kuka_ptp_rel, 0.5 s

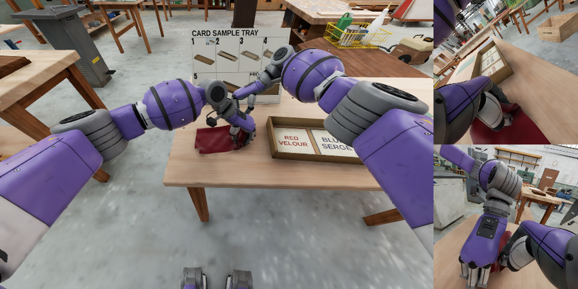R joints 107 15 -79 34 123 -88 -63, 580 -64 914, -37 10 -93, 8 99 7, 0, tips 15 36 124, 21 48 125, 6 48 125, -12 47 122. L joints 96 18 -76 79 88 -60 -37, 522 -72 854, 2 0 -100, 0 100 0, 16, tips 15 -32 123, 21 -63 124, 4 -63 125, -12 -61 121. Torso joints 401. Base. Camera 171 3 1274, 62 3 -78, 4 -100 0

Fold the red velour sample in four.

R: PTP_REL {A1 0.00, A2 -0.06, A3 0.00, A4 -0.14, A5 0.01, A6 -0.04, A7 -0.07}
L: PTP_REL {A1 -0.43, A2 0.84, A3 0.45, A4 0.17, A5 0.66, A6 -0.25, A7 -0.82}
L: GRIP(0.0)
L: SET_thumb({thumb_x 2.9, thumb_y -22.5, thumb_z -9.2})
L: SET_index({index_x -0.8, index_y 13.8, index_z -4.9})
L: SET_middle({middle_x 0.3, middle_y 8.9, middle_z -2.5})
L: SET_ring({ring_x -0.7, ring_y 4.3, ring_z 0.0})
